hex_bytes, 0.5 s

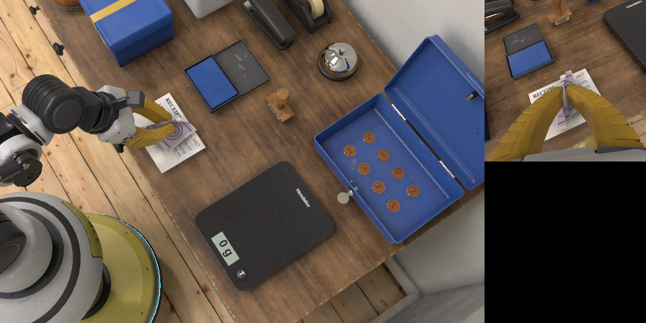R -122 973 383, 57 80 19, 31 0 -95, 2. Camera 1022, 2 95 30, 100 -2 0

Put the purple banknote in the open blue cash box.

CD19C271071284292DF4D
